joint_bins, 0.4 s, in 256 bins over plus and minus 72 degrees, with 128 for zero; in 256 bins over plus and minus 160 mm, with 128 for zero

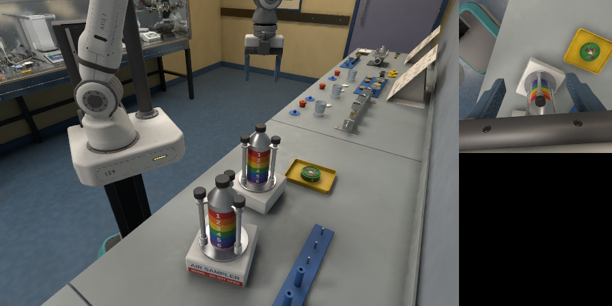R joints -69 16 100 0 64 -76, 238 458 349, -1 0 -100, 58 82 -1, 79. Torso joints 556. Base. Camera 896 -47 613, -72 42 -56, 51 86 0

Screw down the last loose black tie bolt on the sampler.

done
